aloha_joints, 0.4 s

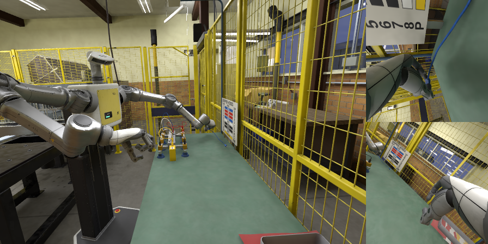R joints 50 105 -82 104 22 30 61, 581 -474 1112, 37 31 -88, 67 56 48, 12, tips 16 31 122, 18 71 123, 7 47 80, -11 44 71. L joints 60 55 -93 63 33 -78 62, 687 637 911, -42 67 -61, -84 -54 -3, 2, tips 17 -36 122, 19 -62 124, 7 -48 67, -11 -46 60. Torso joints 789. Base. Camera 865 -1050 1369, -23 95 -22, 97 23 -4
[1.050, 0.967, -1.631, 1.098, 0.584, -1.369, 1.088, 0.02, 0.017, -0.036, 0.122, 0.019, -0.062, 0.124, 0.007, -0.048, 0.067, -0.011, -0.046, 0.060, 0.872, 1.835, -1.435, 1.818, 0.388, 0.516, 1.073, 0.12, 0.016, 0.031, 0.122, 0.018, 0.071, 0.123, 0.007, 0.047, 0.080, -0.011, 0.044, 0.071, 0.789, 0.000, 0.000, 0.000]

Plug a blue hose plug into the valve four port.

[1.065, 1.204, -1.548, 1.556, 0.558, -1.306, 1.130, 0.00, 0.018, -0.049, 0.118, 0.021, -0.050, 0.119, 0.007, -0.049, 0.067, -0.011, -0.047, 0.060, 0.870, 1.831, -1.435, 1.816, 0.391, 0.514, 1.067, 0.12, 0.016, 0.031, 0.122, 0.018, 0.071, 0.123, 0.007, 0.047, 0.080, -0.011, 0.044, 0.072, 0.791, 0.000, 0.000, 0.000]
